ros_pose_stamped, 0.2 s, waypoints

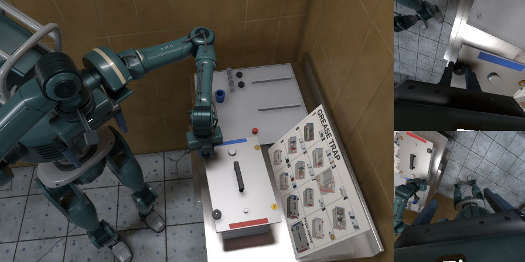R 351 29 562, 0 0 -100, 0 -100 0, 110. L 351 320 161, -1 0 -100, 52 85 0, 27. Base. Camera 794 -47 1144, -45 34 -83, 69 72 -7
right_pose: {position: {x: 0.3511, y: 0.0286, z: 0.5620}, orientation: {x: -1.000, y: 0.000, z: 0.000, w: 0.001}}
right_gripper: {position: 0.1100}
left_pose: {position: {x: 0.3508, y: 0.3197, z: 0.1613}, orientation: {x: -0.271, y: -0.963, z: 0.001, w: 0.002}}
left_gripper: {position: 0.0274}
base: {forward: 0.0000, left: 0.0000, turn_left: 0.000}

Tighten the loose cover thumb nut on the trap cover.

right_pose: {position: {x: 0.3510, y: 0.0286, z: 0.5620}, orientation: {x: -1.000, y: 0.000, z: 0.000, w: 0.001}}
left_pose: {position: {x: 0.3508, y: 0.3197, z: 0.1613}, orientation: {x: -0.173, y: -0.985, z: 0.002, w: 0.002}}
left_gripper: {position: 0.0414}
base: {forward: 0.0002, left: 0.0001, turn_left: 0.000}
